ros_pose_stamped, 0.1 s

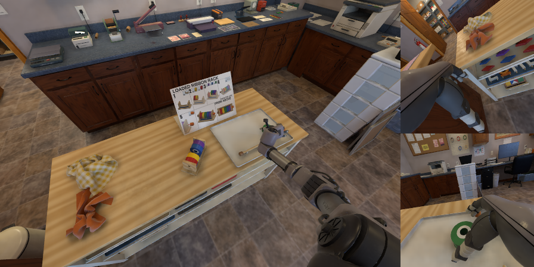R 378 -796 54, 56 -44 -70, -56 -82 7, 92, tips 14 -7 124, 25 99 125, 5 100 125, -20 145 97, -44 122 86. L 352 400 64, 0 0 -100, -100 0 0, 96, tips 15 12 123, 26 -105 124, 5 -106 125, -16 -106 122, -40 -102 103. Base. Head -42 52. Camera 216 -50 786, 46 -41 -79, -67 -74 0
right_pose: {position: {x: 0.3776, y: -0.7963, z: 0.0545}, orientation: {x: 0.886, y: -0.259, z: 0.356, w: 0.146}}
right_gripper: {position: 0.0922}
right_thumb: {thumb_x: 0.0145, thumb_y: -0.0074, thumb_z: 0.1240}
right_index: {index_x: 0.0253, index_y: 0.0994, index_z: 0.1253}
right_middle: {middle_x: 0.0050, middle_y: 0.1001, middle_z: 0.1251}
right_ring: {ring_x: -0.0201, ring_y: 0.1448, ring_z: 0.0972}
right_little: {little_x: -0.0442, little_y: 0.1218, little_z: 0.0856}
left_pose: {position: {x: 0.3521, y: 0.3998, z: 0.0643}, orientation: {x: 0.707, y: -0.707, z: 0.000, w: 0.000}}
left_gripper: {position: 0.0960}
left_thumb: {thumb_x: 0.0150, thumb_y: 0.0120, thumb_z: 0.1231}
left_index: {index_x: 0.0259, index_y: -0.1054, index_z: 0.1244}
left_middle: {middle_x: 0.0050, middle_y: -0.1062, middle_z: 0.1253}
left_ring: {ring_x: -0.0161, ring_y: -0.1063, ring_z: 0.1217}
left_little: {little_x: -0.0397, little_y: -0.1020, little_z: 0.1032}
base: {forward: 0.0000, left: 0.0000, turn_left: 0.000}
head: {pan: -0.733, tilt: 0.908}

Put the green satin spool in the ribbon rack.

right_pose: {position: {x: 0.3771, y: -0.7960, z: 0.0475}, orientation: {x: 0.886, y: -0.260, z: 0.356, w: 0.146}}
right_gripper: {position: 0.0921}
right_thumb: {thumb_x: 0.0146, thumb_y: -0.0068, thumb_z: 0.1240}
right_index: {index_x: 0.0248, index_y: 0.0996, index_z: 0.1252}
right_middle: {middle_x: 0.0050, middle_y: 0.1002, middle_z: 0.1256}
right_ring: {ring_x: -0.0204, ring_y: 0.1456, ring_z: 0.0963}
right_little: {little_x: -0.0444, little_y: 0.1216, little_z: 0.0854}
left_pose: {position: {x: 0.3520, y: 0.3999, z: 0.0644}, orientation: {x: 0.707, y: -0.707, z: 0.000, w: 0.000}}
base: {forward: 0.0000, left: 0.0002, turn_left: 0.000}
